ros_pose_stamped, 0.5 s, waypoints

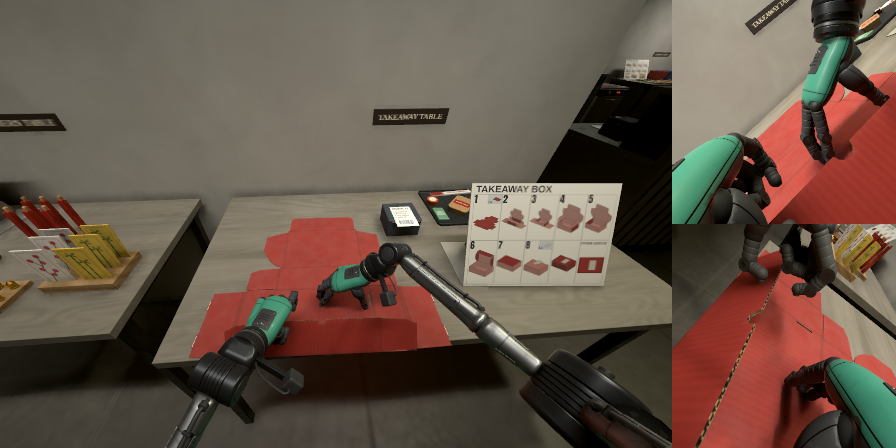R 477 -62 794, 1 3 -100, 18 98 3, 96, tips 15 -13 123, 21 106 124, 2 110 125, -13 107 122, -28 104 102. L 416 71 842, 39 -14 -91, -85 32 -42, 19, tips 18 -23 106, 17 -71 108, 6 -44 74, -10 -40 66, -22 -39 60. Base. Head -5 35. Camera 116 -8 1367, 77 -7 -63, -9 -100 1
right_pose: {position: {x: 0.4767, y: -0.0618, z: 0.7944}, orientation: {x: 0.091, y: 0.996, z: 0.015, w: 0.004}}
right_gripper: {position: 0.0960}
right_thumb: {thumb_x: 0.0151, thumb_y: -0.0131, thumb_z: 0.1227}
right_index: {index_x: 0.0210, index_y: 0.1059, index_z: 0.1242}
right_middle: {middle_x: 0.0021, middle_y: 0.1100, middle_z: 0.1250}
right_ring: {ring_x: -0.0125, ring_y: 0.1067, ring_z: 0.1216}
right_little: {little_x: -0.0281, little_y: 0.1044, little_z: 0.1022}
left_pose: {position: {x: 0.4160, y: 0.0707, z: 0.8423}, orientation: {x: -0.556, y: 0.803, z: -0.174, w: 0.122}}
left_gripper: {position: 0.0194}
left_thumb: {thumb_x: 0.0176, thumb_y: -0.0229, thumb_z: 0.1060}
left_index: {index_x: 0.0168, index_y: -0.0709, index_z: 0.1079}
left_middle: {middle_x: 0.0062, middle_y: -0.0436, middle_z: 0.0742}
left_ring: {ring_x: -0.0099, ring_y: -0.0401, ring_z: 0.0661}
left_little: {little_x: -0.0217, little_y: -0.0390, little_z: 0.0599}
base: {forward: 0.0000, left: 0.0000, turn_left: 0.000}
head: {pan: -0.086, tilt: 0.612}

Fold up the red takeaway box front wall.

right_pose: {position: {x: 0.4764, y: -0.0631, z: 0.7851}, orientation: {x: 0.091, y: 0.996, z: 0.007, w: -0.001}}
right_gripper: {position: 0.0902}
right_thumb: {thumb_x: 0.0133, thumb_y: -0.0089, thumb_z: 0.1237}
right_index: {index_x: 0.0211, index_y: 0.1056, index_z: 0.1242}
right_middle: {middle_x: 0.0034, middle_y: 0.1045, middle_z: 0.1263}
right_ring: {ring_x: -0.0126, ring_y: 0.1067, ring_z: 0.1216}
right_little: {little_x: -0.0282, little_y: 0.1043, little_z: 0.1022}
left_pose: {position: {x: 0.4429, y: 0.0717, z: 0.8136}, orientation: {x: -0.566, y: 0.816, z: -0.101, w: 0.069}}
left_gripper: {position: 0.0179}
left_thumb: {thumb_x: 0.0156, thumb_y: -0.0248, thumb_z: 0.1060}
left_index: {index_x: 0.0167, index_y: -0.0702, index_z: 0.1074}
left_middle: {middle_x: 0.0062, middle_y: -0.0436, middle_z: 0.0736}
left_ring: {ring_x: -0.0100, ring_y: -0.0401, ring_z: 0.0654}
left_little: {little_x: -0.0215, little_y: -0.0390, little_z: 0.0599}
base: {forward: 0.0000, left: 0.0001, turn_left: 0.000}
